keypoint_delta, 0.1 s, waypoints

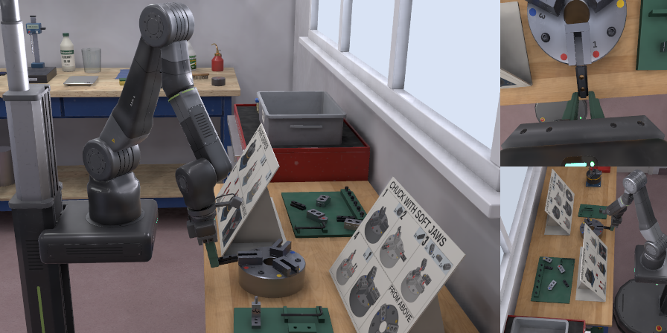R -81 739 1382, 20 98 1, 9 -1 -100, 19. Base. Camera 805, 0 33 94, 100 -1 0

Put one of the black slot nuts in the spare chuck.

R502501500502499484499500520 B500500500
